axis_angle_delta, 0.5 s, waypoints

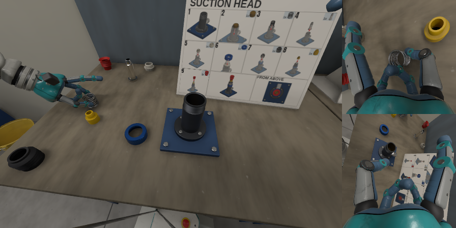R 363 -111 285, 18 69 -71, 97 -25 0, 56, tips 0 -35 123, 87 0 115, 0 34 123, 17 0 79. L 381 378 24, 44 -52 -73, -76 -65 1, 34, tips 0 25 124, 88 0 115, 0 -22 124, 17 0 79. Base. Head 16 48. Camera 152 22 302, 64 18 -74, 27 -96 0

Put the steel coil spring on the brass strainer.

right thumb: 0.0 0.0 -0.1; index: 0.0 0.0 0.0; middle: 0.0 -0.1 0.0; ring: 0.0 0.0 0.1
left position: 0.0 0.0 1.0; gripper: 1.7; thumb: 0.0 -1.0 -0.3; index: 0.0 0.0 0.0; middle: 0.0 1.2 -0.4; ring: 0.0 0.0 0.1
base: 0.0 0.0 0.0
